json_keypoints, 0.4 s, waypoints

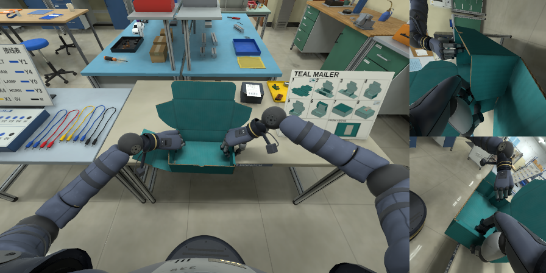R 481 -93 52, 2 1 -100, 0 100 1, 14, tips 15 32 125, 23 61 125, 7 61 125, -10 39 66, -22 40 58. L 538 144 50, 73 -1 -68, 2 100 2, 0, tips 16 -37 106, 19 -50 108, 6 -45 63, -10 -43 56, -22 -42 51. Base. Head 2 50. Camera 125 3 586, 64 3 -77, 4 -100 0
{"right": {"points": [478.9, -94.6, 172.3, 481.3, -110.2, 52.2, 481.5, -76.2, 52.6], "thumb": [15.0, 32.3, 124.6], "index": [23.3, 61.2, 125.3], "middle": [6.7, 61.3, 125.0], "ring": [-9.5, 39.1, 66.0], "little": [-21.7, 39.6, 58.5]}, "left": {"points": [450.0, 144.5, 131.0, 538.4, 153.8, 49.8, 537.9, 133.8, 49.5], "thumb": [16.3, -36.6, 106.0], "index": [19.3, -50.2, 108.4], "middle": [6.4, -45.1, 62.6], "ring": [-10.5, -43.1, 55.6], "little": [-22.0, -41.8, 50.7]}, "base": [0.0, 0.0, 0.000], "head": [0.043, 0.881]}

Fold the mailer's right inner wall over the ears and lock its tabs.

{"right": {"points": [480.6, -93.2, 155.5, 479.1, -110.7, 35.6, 479.2, -77.0, 35.4], "thumb": [15.0, 32.7, 124.6], "index": [23.3, 61.1, 125.3], "ring": [-10.1, 40.1, 70.7], "little": [-21.2, 39.1, 59.0]}, "left": {"points": [450.8, 144.3, 130.1, 539.1, 153.7, 48.8, 538.6, 133.6, 48.4], "thumb": [18.5, -57.7, 90.9], "index": [24.4, -31.1, 91.7], "middle": [6.3, -45.2, 62.5], "ring": [-10.7, -43.5, 55.3], "little": [-21.6, -41.8, 50.7]}}
